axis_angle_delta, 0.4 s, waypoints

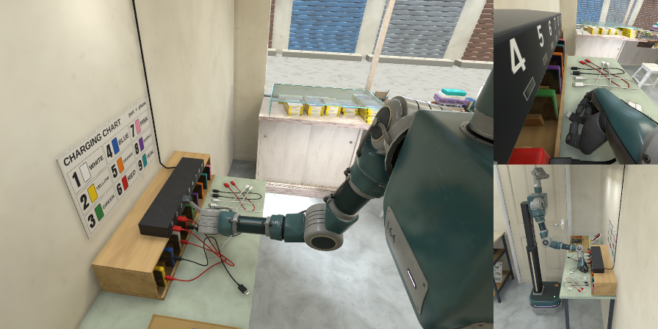R 519 -427 -4, 48 -18 -86, -35 -94 0, 7, tips 18 31 106, 18 63 107, 7 44 75, -10 40 66, -22 39 59. Base. Camera 291 280 731, 9 -84 -54, -99 -12 3

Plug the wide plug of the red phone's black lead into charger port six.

position: -0.1 0.1 -0.1; rotation: 0.65 0.63 0.43 0.2; gripper: 0.4; thumb: -0.1 0.0 0.0; index: 0.0 -0.3 0.0; middle: 0.0 0.0 -0.1; ring: 0.0 0.0 -0.1; little: 0.0 0.0 0.0
base: 0.0 0.0 0.0
